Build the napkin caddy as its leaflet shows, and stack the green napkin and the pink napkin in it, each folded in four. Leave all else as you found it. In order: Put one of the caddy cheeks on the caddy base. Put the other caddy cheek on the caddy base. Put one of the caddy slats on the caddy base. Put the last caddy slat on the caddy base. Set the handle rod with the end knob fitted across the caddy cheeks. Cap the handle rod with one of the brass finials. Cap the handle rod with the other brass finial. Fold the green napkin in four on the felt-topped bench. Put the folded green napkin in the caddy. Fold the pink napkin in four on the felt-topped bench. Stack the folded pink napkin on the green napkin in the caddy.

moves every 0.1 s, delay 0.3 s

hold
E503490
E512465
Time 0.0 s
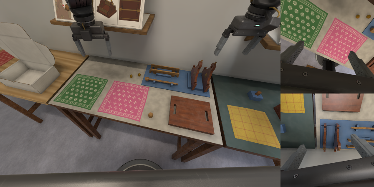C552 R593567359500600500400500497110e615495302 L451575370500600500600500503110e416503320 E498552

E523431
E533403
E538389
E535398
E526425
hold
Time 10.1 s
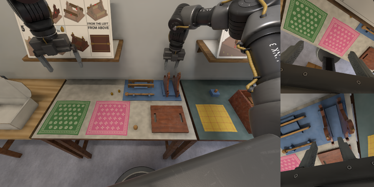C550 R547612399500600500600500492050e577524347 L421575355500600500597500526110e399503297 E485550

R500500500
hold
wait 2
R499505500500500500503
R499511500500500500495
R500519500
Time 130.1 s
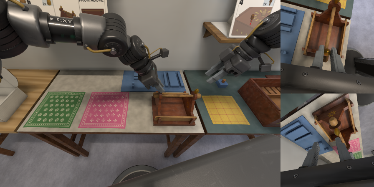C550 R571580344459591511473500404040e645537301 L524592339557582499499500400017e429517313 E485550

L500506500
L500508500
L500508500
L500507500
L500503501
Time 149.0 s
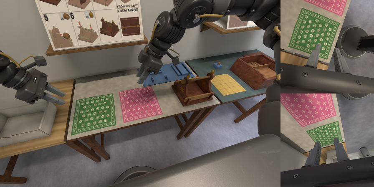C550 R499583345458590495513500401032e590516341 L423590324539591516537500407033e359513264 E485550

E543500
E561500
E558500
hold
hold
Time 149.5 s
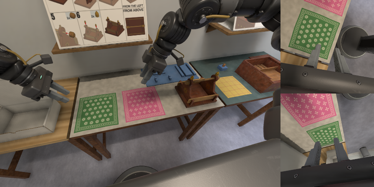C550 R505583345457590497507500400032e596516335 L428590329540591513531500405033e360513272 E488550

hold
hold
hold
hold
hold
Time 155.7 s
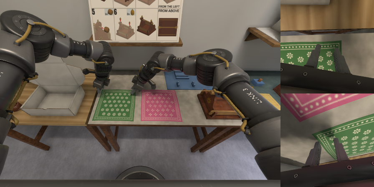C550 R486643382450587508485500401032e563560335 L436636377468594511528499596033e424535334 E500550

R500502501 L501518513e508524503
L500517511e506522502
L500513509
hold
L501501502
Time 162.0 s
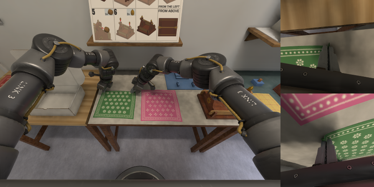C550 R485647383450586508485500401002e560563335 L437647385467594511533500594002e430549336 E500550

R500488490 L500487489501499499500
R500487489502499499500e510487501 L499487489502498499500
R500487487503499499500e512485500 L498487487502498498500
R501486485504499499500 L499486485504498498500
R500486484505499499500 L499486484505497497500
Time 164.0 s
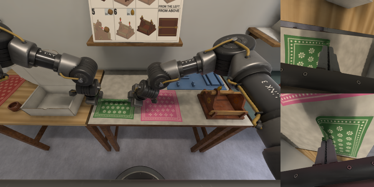C550 R484633354457582538495540408002e571549335 L436633357482589541509460591002e400535328 E500550

R501512486504499499500 L499512487504498498500
R501512487 L500512488
R501513488501500499500 L500511489501499500500
R501512490e492506500 L500510490
R501512491 L500510491
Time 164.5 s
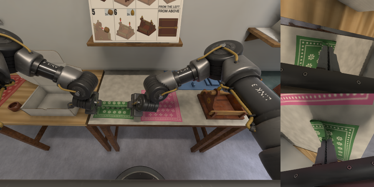C550 R484639345458578545498549413002e567555336 L435639349484586549502451587002e401542330 E500550

R501510493 L500509492
R501508495500500500500 L499508494
R501504497 L499505497
L499503499
hold
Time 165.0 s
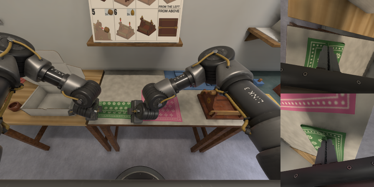C550 R485644341458579546499550413002e565558335 L436644345484586549502450587002e404546331 E500550

hold
hold
R501500499500500500514 L499499499501499500515
R500500497500500500510 L499498498501499500510
R500499496 L499498497500500500500
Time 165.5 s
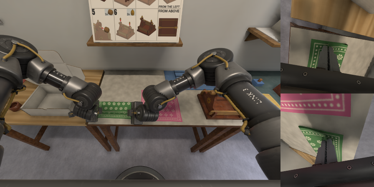C550 R484645340458578546499550413002e565560335 L436646344484586549502450587002e404548331 E500550

R499498496 L500498497500500500512
R500498497500500500506
R500498497500500500512 L501499498500500500512
R501498497 L501499498
R500498497500500500518 L500499497500500500506
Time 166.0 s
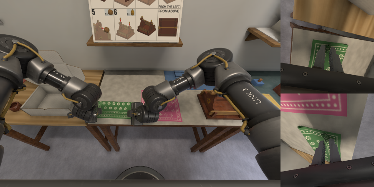C550 R485645339458578546499550413012e564559335 L435645343484585550501450587018e405547331 E500550

R500499497 L500499496
R500499497 L500499496
hold
hold
hold
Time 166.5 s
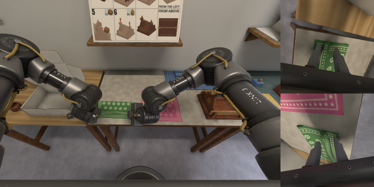C550 R485644338458578546499550413030e563559335 L435644341484585550501450587030e406547332 E500550

R500499500498500499500 L500499500498500500500
R500498500496500499500 L500498501496500501500e496492498
R500495502493500499500 L500496502493500501500
R501494504491501499500 L501494503490500500500
R501493505489501499500 L501492503488500500500
R500494504488500499500 L500493503487500500500
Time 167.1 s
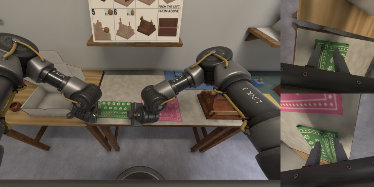C550 R485644337458580544499548412030e563558335 L435644341483586547501452588030e406546331 E500550

R499495503488500499500 L501496503487500500500
R499498504488500498500 L503499503487500499500
R498501504487500498500 L504500503488500500500
R497502505487500498500e498496501 L503501503488500500500
R497502504488500499500 L503501502487500500500
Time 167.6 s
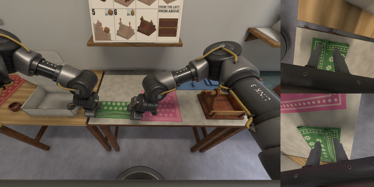C550 R485641339460588527499529404030e567553336 L436641343483595528501472596030e399540328 E500550

R498501504488500499500 L503501502487500500500
R498501504488501499500 L503501502487500500500
R498500504488501498500 L503501502488500500500
R498501504488500498500 L503501502488500500500
R498500504488500499500 L503502501488500500500
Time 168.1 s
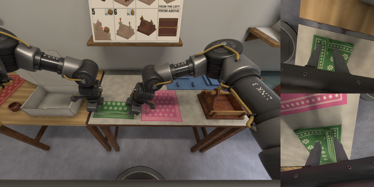C550 R484641341463592510500510401030e566552336 L437642344483598508501492600030e400539329 E500550

R498502503490500499500 L503503500491500500500
R498503502493500499500 L502505500494500501500
R499506500496500499500 L500507499
R500509499 L500509498
R500509497 L500507495
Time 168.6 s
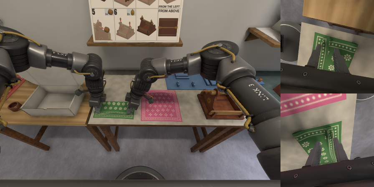C550 R483642343465593491499490401030e563553336 L439643345483598489502512599030e405541331 E500550

R499507495 L500505493
R499503493 L500502491
R499501491 L500501491
R500500490 L500500491
R500500489 L500500490
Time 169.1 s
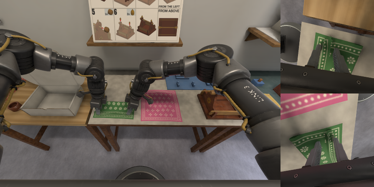C550 R482645343466593488499486401030e561556335 L439646343482597486501514599030e406544331 E500550

R500500489 L500499490
R500500489e501497500 L500499490e496498499
R501501490 L499500493e497498499
R501500491 Le500497500
R500500494
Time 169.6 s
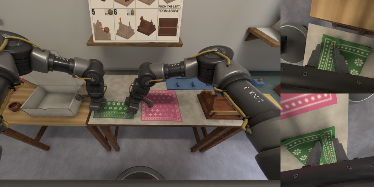C550 R482646338466593488499486401030e562557335 L439646338482597487501514599030e404544331 E500550

R500499498
hold
hold
hold
hold
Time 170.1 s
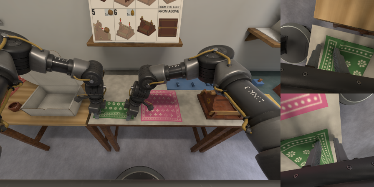C550 R482646334466593488499486401030e562557335 L438646337482597487501514599030e404543331 E500550

R499500496 L501499496
R499499493 L500500492
R499499490 L500500490
R500499490 L499501490
R501500490 L500500490
R501500491 L500500490
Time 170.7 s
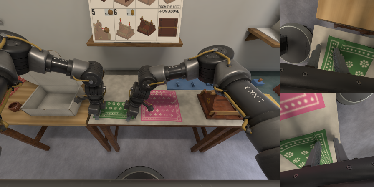C550 R482646332466593488499486401030e562557335 L438646335482597487501514599030e404543331 E500550

R501501491 L501500491
R500501491 L501500492
hold
L500500498
hold
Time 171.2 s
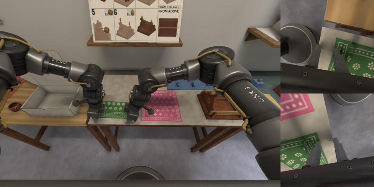C550 R482646327466593488499487401030e563558335 L439647330482597487502514599030e403544330 E500550

hold
R500496502 L499496502
R500492506 L499492505
R498489513501500502500 L501489511501500500500
R496490518502501504500 L504490516502500500500
R493495521503501505500 L507495520503500500500
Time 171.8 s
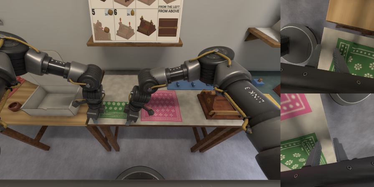C550 R482645327466593488499486401030e563558335 L438646330482597487501514599030e402544330 E500550

R491500521504501506500 L509501519504500500500
R492506515503500505500 L508507512
R496509508 L504510505
R499510502 L501511501
R500509500 L500509499
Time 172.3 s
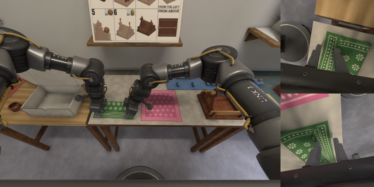C550 R479643336459591492499491400030e565557335 L441643338482598491501510600030e405541331 E500550

R500506498 L501506497
R499504496 L501503496
R500502494 L501502494
R500502492 L500502493
R500502491e501499500 L500501492
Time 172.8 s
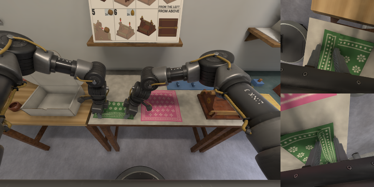C550 R478647337458590493499491400031e565561335 L442648338482598491501509600031e406545332 E500550

R500501491e501499500 L500501491
R500501491 L500501491
R500501492 L500501493
L500501495
R500501498
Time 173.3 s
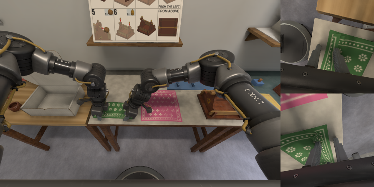C550 R478647334458590493499492400031e565561335 L442647335482598492501509600031e406545331 E500550

hold
hold
R500497500 L499497500
R500492501500500500495 L499493501500500500495
R500490504 L500490504501500500500
R501491506502500500486 L501491506502500500487
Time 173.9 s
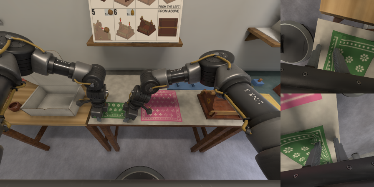C550 R478647332458590493499491400030e565561335 L442647333482598492501509600030e405545331 E500550

R501494509503500500500 L501495509502500500500
R501497511503500500494 L501499511503500500493
R500499513503500500500 L500500512503500500500
R500500511503500500500 L499500511503500500500
R500500506
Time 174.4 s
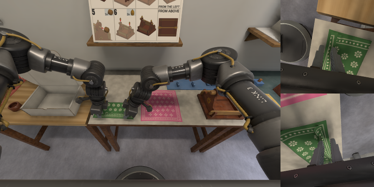C550 R478643335458590495499494400011e565558336 L442644336482598494501506600011e405542331 E500550

hold
L500499500
hold
hold
R500503502 L500504501
R500506504 L500507502
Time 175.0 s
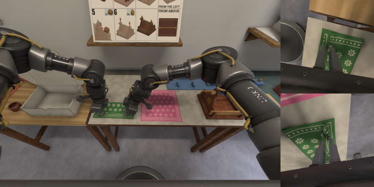C550 R478643339458591498499497400010e565558335 L442644340482598497501503600010e405542331 E500550

R500509505 L500509503
R500509504e497502500 L500509502
R500508502 L500508501e502503501
R499506501 L500505500
L500502500
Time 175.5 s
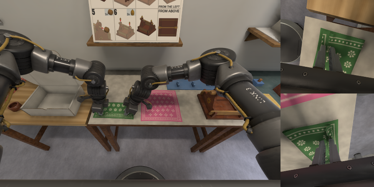C550 R478645340458591498499497400010e565559335 L442646341482598497501503600010e406544331 E500550

R500502499500500500504 L500502500500500500504
hold
R501501498500500500508 L500502499501500500506
R500502498
R500502498500500500505 L500502499500500500504
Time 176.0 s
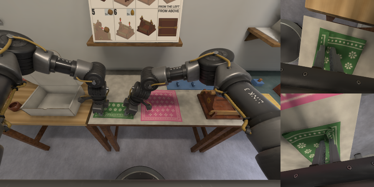C550 R478647341458591498499498400010e564559336 L442648341482598497501503600014e406544332 E500550

R500502498
R501502498501500500505 L500502499500500500505
L500502498
R500502499500500500504 L499502499501500500505
R500502498 L499502499
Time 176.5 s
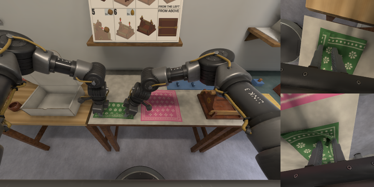C550 R478647340457590499499498400027e565560336 L442648341482598498501502600026e406544332 E500550

R500502498500500499505 L499502499500500500505
R500502498 L500503499
R500502498500500500505 L500503499500500500504
R500502498500500500500
R500502498500500500505 L500503500500500500505
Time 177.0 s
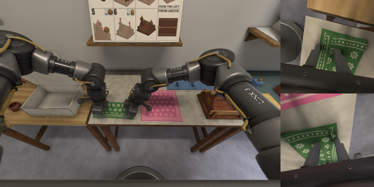C550 R478647339457590499499499400035e564560336 L442648340483598499501501600036e406544332 E500550

L500503499
R501502499501500500504 L500503499500500500505
R501502498 L500502498
hold
hold
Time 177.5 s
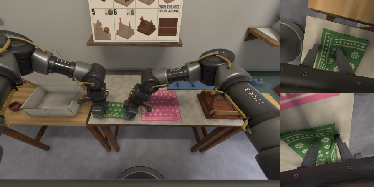C550 R478647338457590500499499400048e565560336 L442648339483598500501501600048e406544332 E500550

hold
R500501498499500499500 L500502498
L500502497498500500500
R500501498498500500500 L500502495
R500501498498500500500 L500501494498500500500
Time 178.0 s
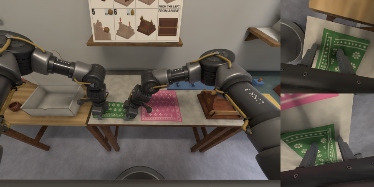C550 R478647338457590501499500400049e565560336 L442648339483598500501500600049e406544332 E500550

L500502494498500500500
R500501497498500500500 L499502495497500500500
L499502495
R501501498498500500500 L499502494
R501501498498500499500 L499502495498500500500
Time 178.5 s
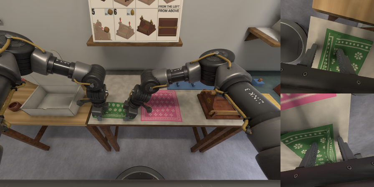C550 R478647337457590499499499400049e565560335 L442648337483598498501502600049e406544331 E500550

R500500498 L499501497
R499497499 L500498498
R499491500499500500500 L500493498
R499484500 L501486499
R500480500500499500504 L500480500500500500503
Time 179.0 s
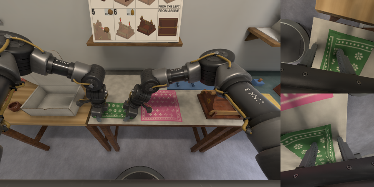C550 R478647336458591497499496400049e565560335 L442647335483598496501504600049e405544331 E500550

R501482501501497499500 L498477498500500499500
R503487503501494498503 L495474497500500497496
R505493506502490497500 L492471497501500495500
R507496509503486496505 L491466497501500494494
R509498510504483496500 L491463497502500493500e471473480
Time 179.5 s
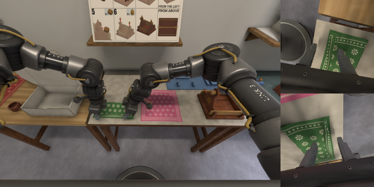C550 R478639337459591496503497400049e565554336 L441638335485599496502504600048e402537329 E500550

R510498510505481495504 L491463496501500493500
R511498511505482495500 L492466495501500493500
R510498512505482495500 L492470495501500494500
R509499512504482495500e486483498 L493479497
R509499513505481495504e486484498 L496486499500500498503
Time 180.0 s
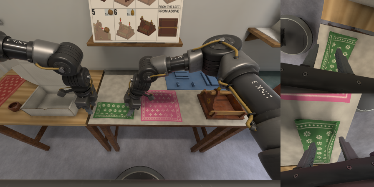C550 R482638341466594492528502404056e562549336 L437622333495600499502501600042e390528322 E500550

R510498514505481495500e484484497 L499494500
R510498513505482495500e485487497 L500498500500500500497
R510498513504482495500e485489497 L500500500500500500500
R509499513504482495504 L500500500
R509499513505482495500
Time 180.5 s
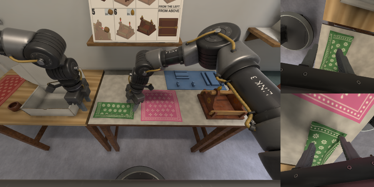C550 R487637347477597491557505418060e556541335 L435614332500600500502500600045e382522314 E500550

R509498512505482495500
R510497512505482495500
R510497512505482495504
R510497513505482495500
R509497512504483495500e491499498
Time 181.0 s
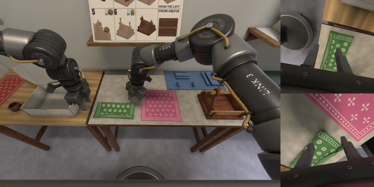C550 R492636354488599493580505440064e549536333 L435614332500600500502500600041e382522314 E500550

R507497511504485496500e495504500
R506498509503488497500e497504500
R505500507503492497500e498503500
R504500504502494498504e497502500
Re498500500
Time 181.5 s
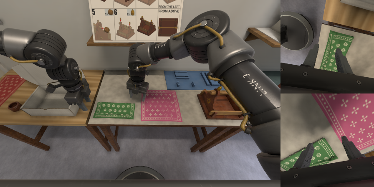C550 R496635360498600498594502466068e545534332 L435614332500600500502500600041e382522315 E500550

hold
R500500500500500500497
hold
hold
hold
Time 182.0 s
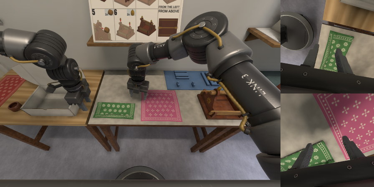C550 R497635361500600500596500473072e544535332 L435614332500600500502500600041e382523315 E500550

hold
B500500504
B500500518
R499500500 B500500537
R497500499 L498500499 B500500554
B500500562
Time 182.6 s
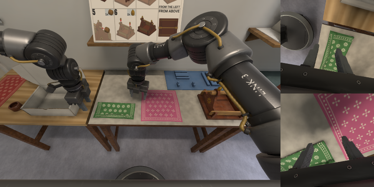C550 R497635361500600500596500473069e544535332 L435614332500600500502500600041e382522315 E500550

L497500498 B500500563
L500500499500499500500 B500500556
B500500542
B500500522
hold
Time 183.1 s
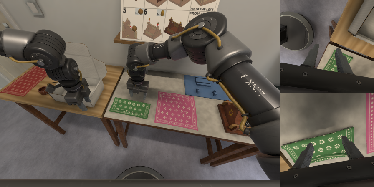C550 R497635361500600500596500473069e544535332 L435614332500600500501500600041e382523314 E500550

R503500501 L503500501500501500500
hold
hold
hold
R499504501
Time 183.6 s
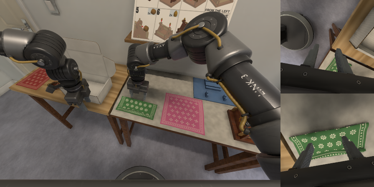C550 R497635361500600500596500473069e544535332 L435614332500600500502500600041e381523314 E500550

R500509502500501500500
R500516503
R500519504500502500500e500523503
R500521504
R501519504500502500500
